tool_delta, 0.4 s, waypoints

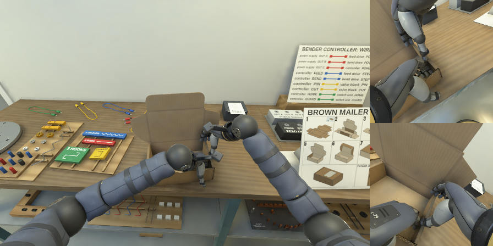R 87 484 474, -26 97 -1, -20 -4 98, 79, tips 15 1 124, 21 94 126, 4 94 125, -12 94 121, -28 94 107. L 74 548 385, 29 95 -14, -19 -9 -98, 55, tips 15 -12 124, 21 -82 125, 4 -82 126, -12 -83 122, -27 -84 109. Base. Camera 1456, 0 61 79, 100 0 0

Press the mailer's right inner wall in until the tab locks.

R502499494500500500503t501497500i500500500m500500500r499500500l500501500 L455517455504491495500t500499501i500500500r500500500l500500500 B500500500
